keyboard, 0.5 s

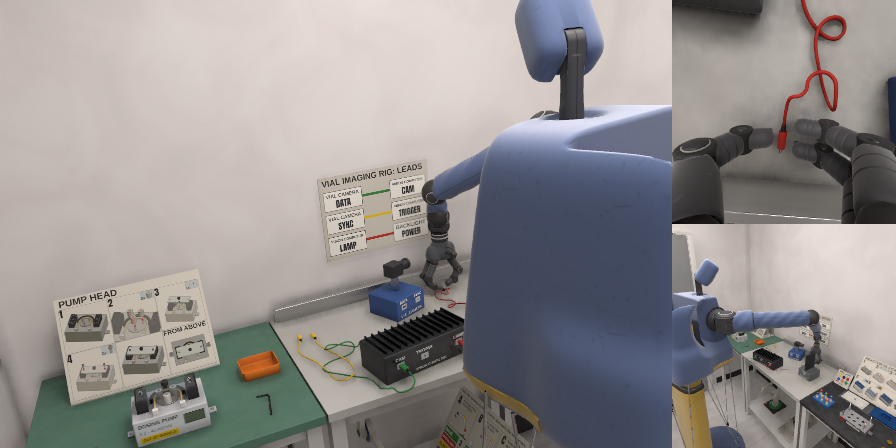R 292 841 1892, 1 100 0, -92 0 -39, 21, tips 0 -22 159, 15 21 160, -15 20 160. Base. Camera 860, -3 29 96, 99 11 0

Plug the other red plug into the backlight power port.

> f18 s1 q1 x11 thumb 0 5 0 index 0 -6 0 middle 0 -6 0
